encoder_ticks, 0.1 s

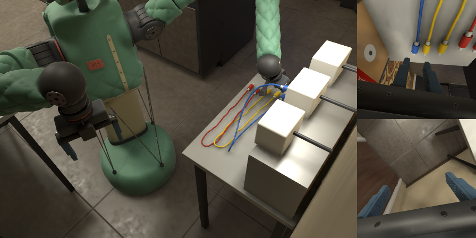R joints 122 39 -97 99 -64 98 -119, 729 -135 412, 0 0 -100, 0 100 0, 110. L joints -20 122 -3 120 84 -76 140, 569 630 91, -9 49 -87, -98 -17 1, 27. Torso joints 573. Base. Camera 1216 -80 974, -62 22 -76, 44 89 -10
3437,2488,939,3178,1325,3167,694,110,1819,3441,2016,3418,3001,1187,3644,27,573,0,0,2048

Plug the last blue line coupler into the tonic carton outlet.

3438,2489,939,3180,1325,3167,695,110,1786,3441,2033,3406,3001,1190,3677,27,573,0,0,2048
